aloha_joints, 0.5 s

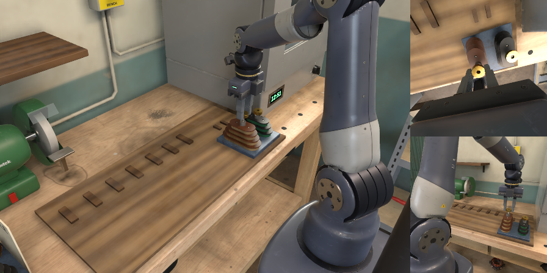R joints 24 24 92 0 63 -24, 434 -167 1014, 0 0 -100, 0 -100 0, 28. Torso joints 516. Base. Camera -35 562 1536, 53 -62 -58, -76 -65 0
[0.419, 0.421, 1.614, -0.001, 1.101, -0.423, 0.26, 0.516, 0.000, 0.000, 0.000]

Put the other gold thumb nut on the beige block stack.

[0.420, 0.431, 1.620, -0.001, 1.087, -0.424, 0.01, 0.516, 0.000, 0.000, 0.000]
